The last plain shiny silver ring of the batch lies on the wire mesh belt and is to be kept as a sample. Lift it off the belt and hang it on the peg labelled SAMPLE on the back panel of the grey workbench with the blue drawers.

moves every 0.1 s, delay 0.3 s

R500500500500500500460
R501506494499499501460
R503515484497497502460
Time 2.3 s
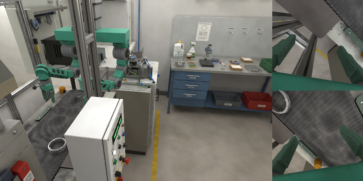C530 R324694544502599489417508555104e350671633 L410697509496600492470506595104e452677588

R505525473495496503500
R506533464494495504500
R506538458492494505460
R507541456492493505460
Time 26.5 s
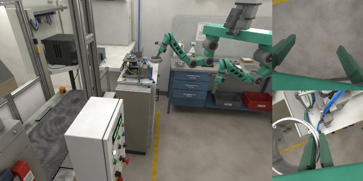C530 R555654685459590514531500595010e645663678 L675692582491600498558506581104e763669595

B430500466
B427500464
B425501463
B425501463
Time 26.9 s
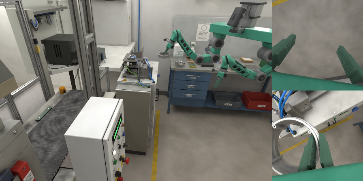C530 R581654720460590518540500591010e671663704 L691692606491600499566506575104e780669610

B425501463
B422501462
B422501462
B422501462
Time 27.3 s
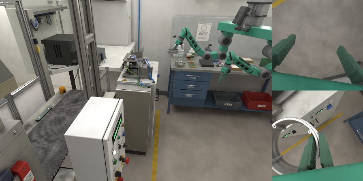C530 R615654756462590522550500587010e702663730 L711692631491600500573507568104e800669624

B423501462
B422501462
B423501462
B423500462
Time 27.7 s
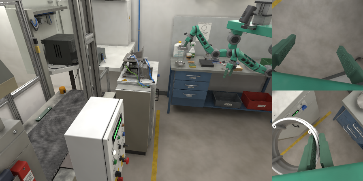C530 R654654789465590526559500580010e737663754 L736692654491600501580507559104e823669638

B423500462
B425501463
B427501464
B428501465
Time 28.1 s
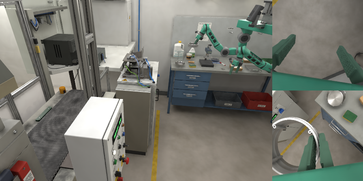C530 R696654818468590530568500573010e775663773 L762692674491600502587507550104e847669648

B430500466
B431500466
B434500467
B437501469
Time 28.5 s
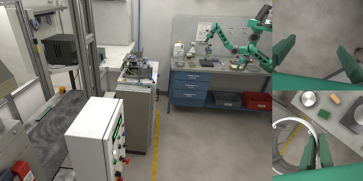C530 R738654840472590533575500566010e812663787 L789692690492600503591506540104e871669655

B439501470
B441500471
B444500473
B448500474
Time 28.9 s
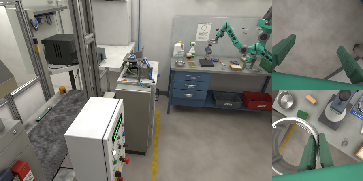C530 R778654856475590535581500558010e847663797 L814692702492600504595507531104e893669660

B451500476
B454500478
B459500480
B462500481
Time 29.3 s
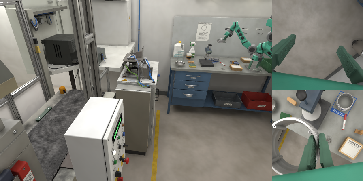C530 R813654867478590537586500551010e878663802 L837692710492600504597506524104e912669662

B467499483
B470499485
B474500487
B478500490
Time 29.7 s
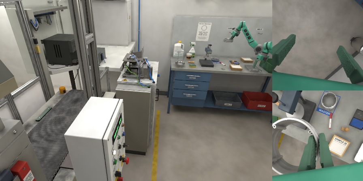C530 R838654872480590538589500546010e901663804 L853692715492600505598507518104e926669662

B482500492
B487499493
B491500495
B495500498
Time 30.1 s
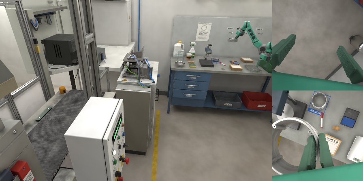C530 R855654875481590539590500543010e915663805 L864692717493600505599506515104e935669662

hold
hold
hold
hold
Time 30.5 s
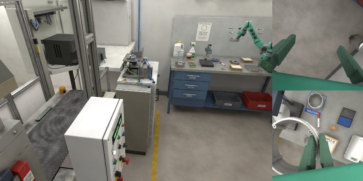C530 R860654876482590539591500542010e921663805 L867692718493600505599507513104e939669662

hold
R503499506504501501500
R507498512509502501500
R512498518514503501500
R514497521517503501500
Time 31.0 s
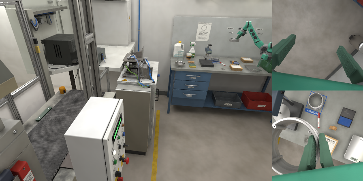C530 R860654876482590539591500542010e921663805 L867692718493600505599507513104e939669662

R516497524519504501500
R516497525520504502500
R516496525520504502500
R516495524520504502500
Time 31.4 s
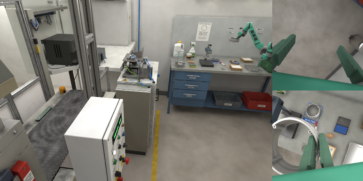C530 R863654882483582554592494539010e922670804 L867692718493600505599507513104e939669662

R516495523521504501500
R517495523521504501500
R517495523520504502500
R517494523520504502500
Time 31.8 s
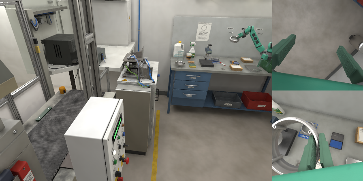C530 R870653892485565574594487531010e927679800 L867692718493600505599506513104e939669662

R517493523521504502500
R517494522521504501500
R517494521521504501500
R517494521521504501500
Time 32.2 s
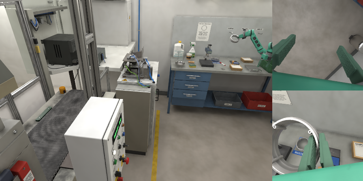C530 R876651901489543590596481521010e934686794 L867692718493600505599506513104e939669662

R516494520520504502500
R517493520520504502500
R517493519521504501500
R517493519521504501500
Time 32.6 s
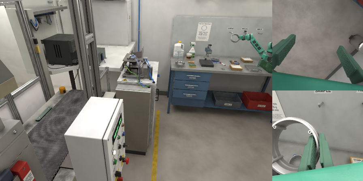C530 R883649909494517598597478510010e940691789 L867692718493600505599506513104e939669662

R516494518521504501500
R516494517519504502500
R515495515518504502500
R513495513516503501500
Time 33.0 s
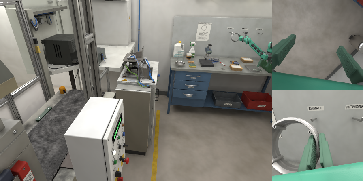C530 R890646917499489599598479499010e943694787 L867692718493600505599506513104e939669662

R511496511513502501500
R509497509510502501500
R505498505507501501500
hold
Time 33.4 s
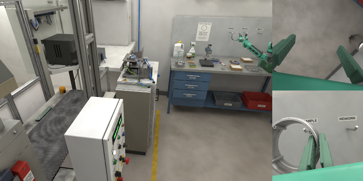C530 R895644923504466594598481489010e943695789 L867692718493600505599507513104e939669662

hold
hold
R498498511
R496498522
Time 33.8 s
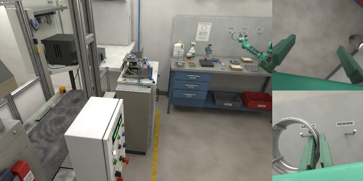C530 R898644925506457590598483486010e942696790 L867692718493600505599507513104e939669662

R493496534
R492497541
R493498545
R496498548
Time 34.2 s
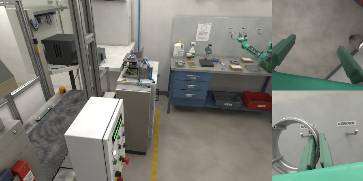C530 R897644929506457590597483486010e941695793 L867692718493600505599507513104e939669662

R499499549
R503500549
R505501546
R506503542
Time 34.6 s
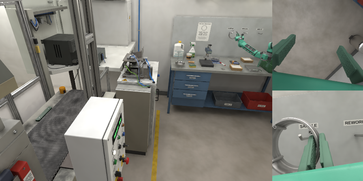C530 R894643945506457590597483485010e934691807 L867692718493600505599507513104e939670662

R505507536
R505513529
R503519518
R502521509
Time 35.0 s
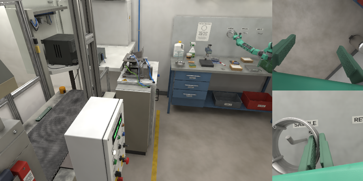C530 R896643963506457590597483485010e931684820 L867692718493600505599507513104e939670662

R500519503
R500515501
R500508500
R500503500
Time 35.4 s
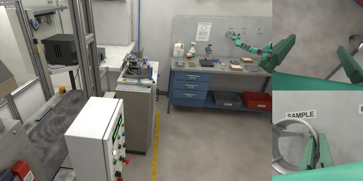C530 R897650971506457590598483486010e930680827 L867692718493600505599507513104e939669662

hold
hold
R500500500500500500536
hold
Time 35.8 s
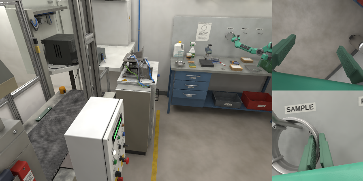C530 R897654971506457590598483486010e930680827 L867692718493600505599507513104e939669662

hold
hold
hold
hold
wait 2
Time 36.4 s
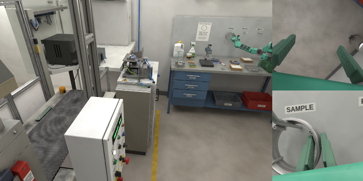C530 R897654971506457590598483486020e930680827 L867692718493600505599507513104e939669662

hold
hold
R499500494
R498500483
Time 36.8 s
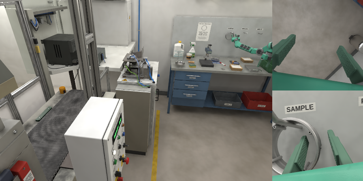C530 R897654971506457590598483486046e930680827 L867692718493600505599507513104e939669662

R496500470
R496500458
R497500451
R500500448
R503499450
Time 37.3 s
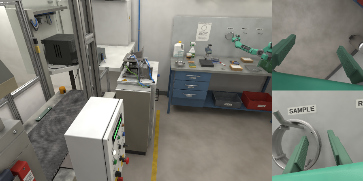C530 R897654965506457590598483486046e931684822 L867692718493600505599507514104e939669662

R504499455
R504499462
R503499470
R503499479
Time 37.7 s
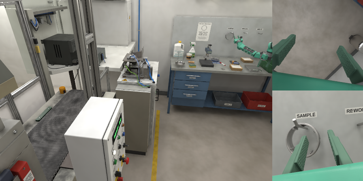C530 R896654946506458590598483486046e936692806 L867692718493600505599506513104e939669662

hold
hold
hold
R500500500
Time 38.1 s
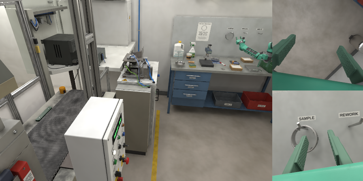C530 R897654934506457590598483486046e940695795 L867692718493600505599506513104e939669662

hold
hold
hold
hold
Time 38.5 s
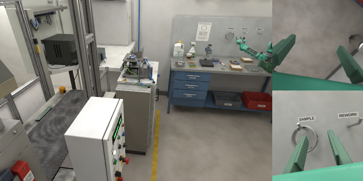C530 R898654933506457590598483486046e940695795 L867692718493600505599507513104e939669662

hold
hold
hold
hold
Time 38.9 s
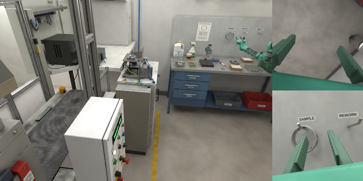C530 R898654933506457590598483486046e940695795 L867692718493600505599507513104e939669662

hold
hold
hold
hold
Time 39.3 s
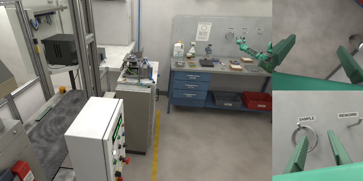C530 R898654933506457590598483486046e940695795 L867692718493600505599507513104e939669662

done
